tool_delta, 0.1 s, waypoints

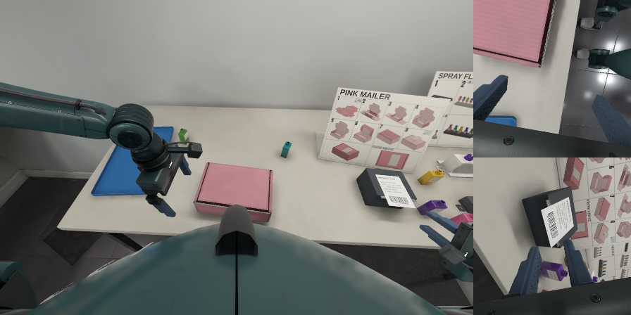R 493 463 172, 10 53 84, 6 -85 53, 30. L -147 411 235, 14 99 -2, -15 0 -99, 110. Base. Head 0 50. Camera 593, 0 77 64, 100 0 0

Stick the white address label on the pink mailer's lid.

R501501500499501499500 L501499500501500500500 B500499500 E501500
